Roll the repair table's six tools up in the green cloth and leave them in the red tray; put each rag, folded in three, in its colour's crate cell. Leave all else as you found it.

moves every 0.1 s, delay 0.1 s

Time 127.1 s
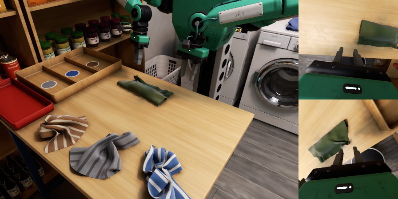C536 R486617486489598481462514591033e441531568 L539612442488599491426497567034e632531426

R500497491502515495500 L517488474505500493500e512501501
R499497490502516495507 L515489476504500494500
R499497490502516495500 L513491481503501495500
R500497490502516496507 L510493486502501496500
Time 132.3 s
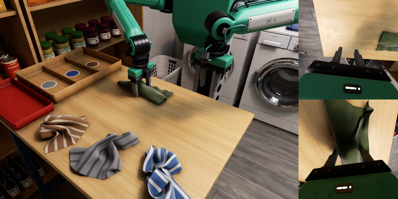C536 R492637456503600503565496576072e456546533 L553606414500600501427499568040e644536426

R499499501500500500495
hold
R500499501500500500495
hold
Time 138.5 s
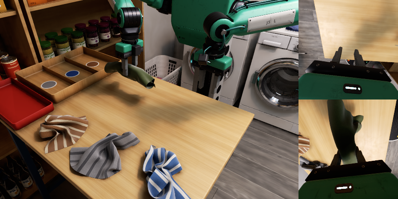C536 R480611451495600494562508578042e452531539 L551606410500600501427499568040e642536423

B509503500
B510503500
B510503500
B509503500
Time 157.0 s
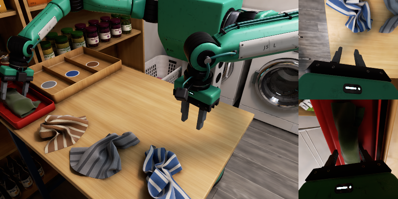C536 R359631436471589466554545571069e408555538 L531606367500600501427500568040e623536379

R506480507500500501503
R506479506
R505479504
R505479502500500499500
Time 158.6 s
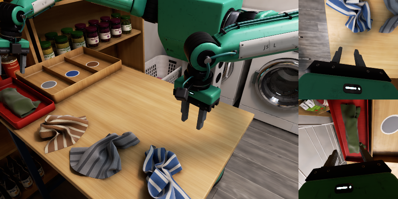C536 R367602436478594475558534574072e411541538 L531606367500600501427500568040e623536379

hold
hold
R501499501
hold
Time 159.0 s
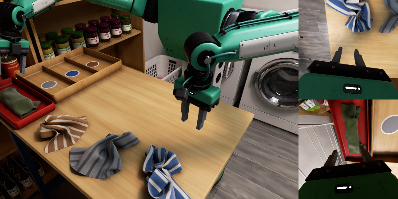C536 R367603436478594475558534574072e411541538 L531606367500600501427500568040e623536379

hold
hold
hold
hold
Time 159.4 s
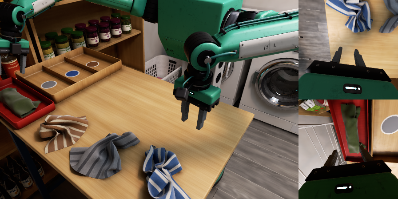C536 R367603436478594475558534574072e411541538 L531606367500600501427500568040e623536379

hold
hold
hold
hold
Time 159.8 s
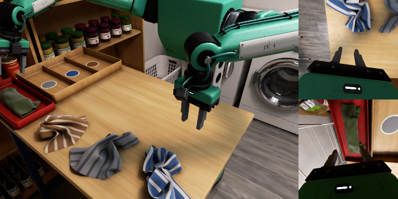C536 R367603436478594475558534574072e411541538 L531606367500600501427500568040e623536379

hold
hold
hold
hold
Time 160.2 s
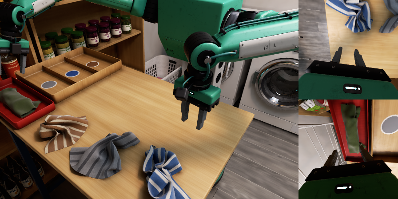C536 R367603436478594475558534574072e411541538 L531606367500600501427500568040e623536379

hold
hold
hold
hold
hold
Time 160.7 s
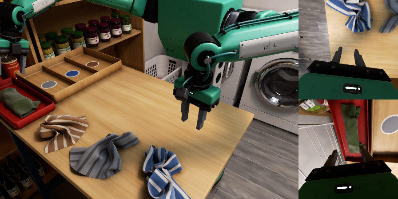C536 R367603436478594475558534574072e411541538 L531606367500600501427500568040e623536379

hold
hold
hold
hold
hold
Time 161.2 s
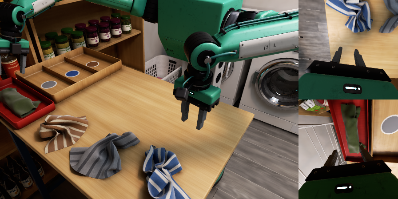C536 R367603436478594475558534574072e411541538 L531606367500600501427500568040e623536379

hold
hold
hold
hold
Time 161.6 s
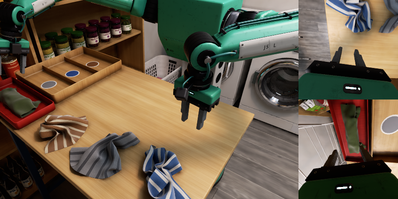C536 R367603436478594475558534574072e411541538 L531606367500600501427500568040e623536379

hold
R510498499502496500500 L495498502
R520496497503493500500 L489496503500501500500
R527495496504492500500 L485495503
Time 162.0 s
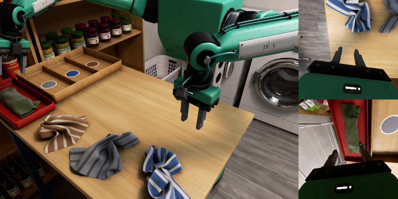C536 R369602436478594475556533576072e411541537 L530605367500600501427500568040e622536379

R531495496505490500500 L482495503500501500500
R535494494506489499500 L479496503500502500500
R536494494506488499500 L477496504499502501500
R537494493506487499500e505492488 L476495505499502501500e474494500
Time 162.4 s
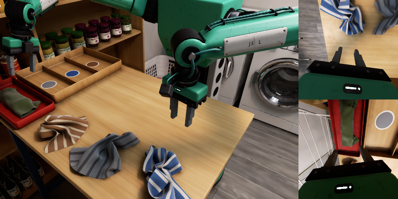C536 R382600433482596479544527586072e412538536 L522604368501600501428500570040e613535378

R538494493506487499500e506491486 L475494505500502500500e471493501
R535495493506487499500 L474494505500502500500
R531496492505487499503 L473494505500502501500
R529497492505488498500 L473493504500502501500
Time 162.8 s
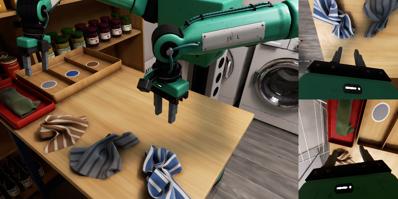C536 R398598430486598485526518595072e415535531 L511602370501600501430500572040e602532378

R528498492505488498490 L473492505499502500500
R527499493504487498500 L474493506499502500500
R527500492504486498483 L474494506500502501500e471498505
R528500491505486498500 L474494505500502501500
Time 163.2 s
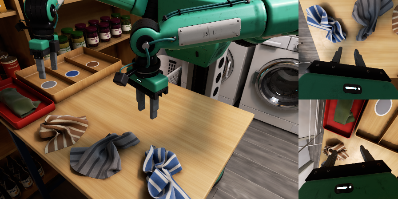C536 R410598427491599490507511599075e416534525 L498599371501600500433500574040e590531379

R528500491505486498475e507499479 L476494504499502500500
R526499492504487497500 L478495503499502500500
R525498493503487497493 L479496504
R523499494503488498500 L483496504500501501500
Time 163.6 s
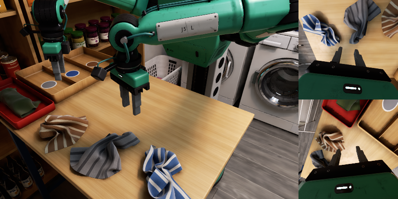C536 R422598423496600496486504599050e419533518 L487597373500600500435500576040e579530381

R519499494503490498497 L486495504500502501500
R516499494502492498500 L489496503
R513499496502493499500 L491498501
R507499499501496499500 L495499501
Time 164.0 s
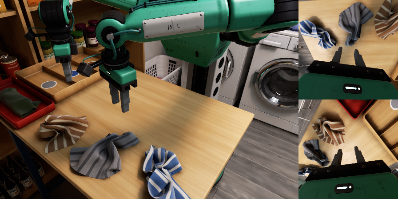C536 R430598420499600499471500596041e421534513 L480595374500600500437500577040e573531383

hold
L501498501
R501499501
hold
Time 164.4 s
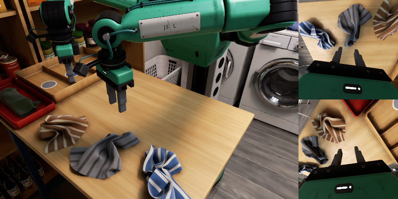C536 R432598419500600500467500595041e421534512 L479595374500600500437500577040e572531383

hold
L501500500
L502500500
L502499500
hold
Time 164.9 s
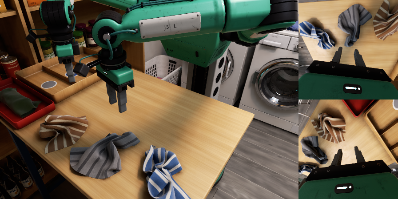C536 R432598419500600500467500595041e421534512 L479595373500600500437500577040e572531383

hold
hold
R504511496500498500497 L502500499500502500500
R506524490500496500494 L504501497500504500503
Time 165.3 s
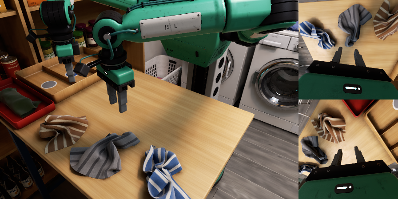C536 R432598419500600500467500594041e421534512 L479595373500600500437500578040e572531383

R508533485500495500500e504516479 L506502495500506500500
R509537483500495500497e505519477 L507502495500507500497
R510539483500494501500e505522476 L508502495499507500500e503502498
R509538485499494501500e505523478 L508502494499508500500e503502498
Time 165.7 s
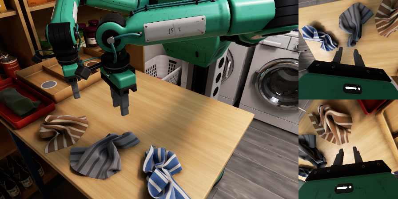C536 R436614412500600501460499592032e423541504 L481597371500600500444500583037e574532382

R506534489499496500500e504521482 L508502494500508500500e503504497
R504529493500498500500 L508504494500508500497
R503523497 L508504495500508500500
R503518500499499500503 L508503495500508500500
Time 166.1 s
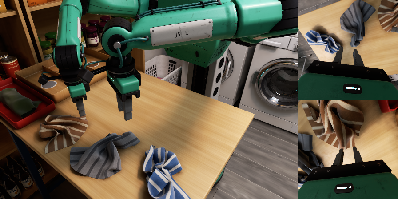C536 R438629407500600501455499589032e425549497 L485598368500600500455500589034e577533381

R502515501 L507502495500507500500
R501513501 L506502496500506500500
R500511500500500500496 L505502497500505500500
R500508500 L504501498500504500503
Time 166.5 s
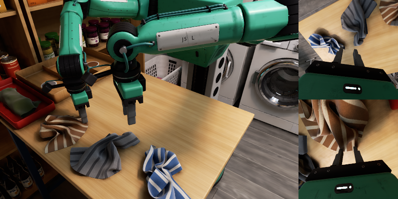C536 R439636407500600500454500589034e424553496 L488600365500600500465500594034e580535379

hold
L501499501500500500495
hold
hold
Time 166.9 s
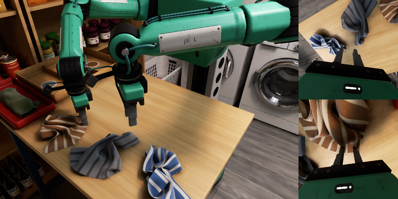C536 R439637407500600500454500589031e424555495 L488600365500600500467500594032e581536379

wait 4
R500500502 L500499502
hold
L500498502
hold
hold
hold
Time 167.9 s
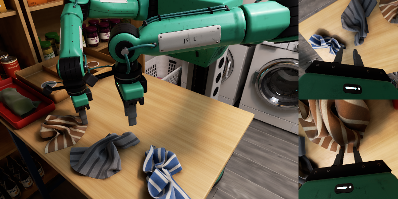C536 R439637407500600500454500589031e424555495 L488600365500600500467500594032e580535379

R500501501
hold
R500502501
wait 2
R500502501500500500496
hold
R500503502
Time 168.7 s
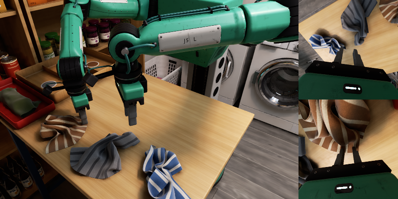C536 R439637407500600500454500589027e424555495 L488600365500600500467500594032e580536379

hold
R500502501500500500496
hold
R500502502500500500496
hold
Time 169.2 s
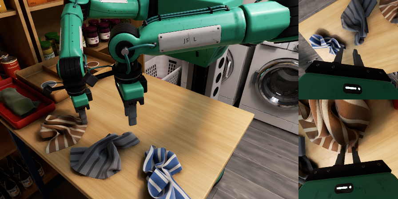C536 R438637407500600500454500589020e424555495 L488600365500600500467500594032e580536379

R501502501500500500496
hold
R500503501500500500495
hold
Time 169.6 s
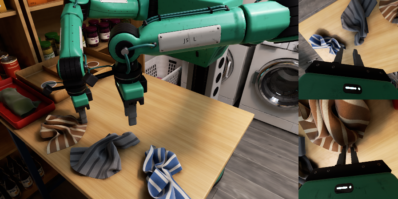C536 R439637407500600500454500589012e424555495 L488600365500600500467500594032e580536379

R500502502500500500497
hold
R501502501501500500496
hold
